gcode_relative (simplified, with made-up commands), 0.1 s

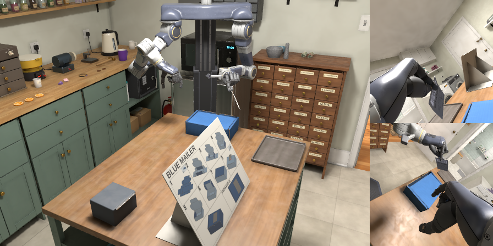R 460 -189 1121, 1 4 -100, 8 100 4, 51, tips 15 1 125, 15 92 125, 6 44 74, -10 41 66, -22 39 60. L 473 108 1106, 86 9 -50, -50 -5 -87, 0, tips 7 -49 122, 19 -38 121, 6 -44 74, -10 -40 66, -21 -39 59. Base. Camera 2017 -68 1685, -89 -3 -45, -3 100 -2

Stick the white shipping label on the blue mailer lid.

T1 G91 G1 X0.0 Y0.0 Z0.0 A0.0 B0.0 C0.0 S51.1
M100 (base) 0.1 -9.0 0.8
